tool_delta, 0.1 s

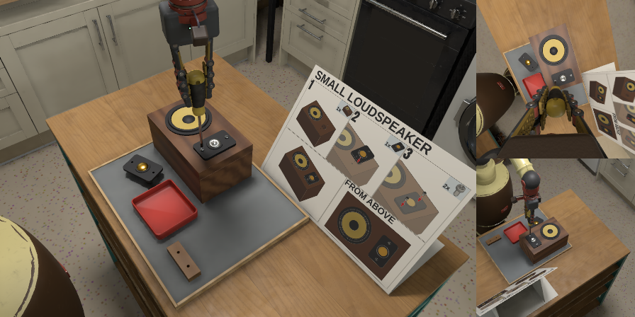R -82 500 637, 0 100 0, 94 0 33, 30. Camera 803, 0 74 67, 100 0 0

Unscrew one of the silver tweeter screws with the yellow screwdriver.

R500500499500500560491
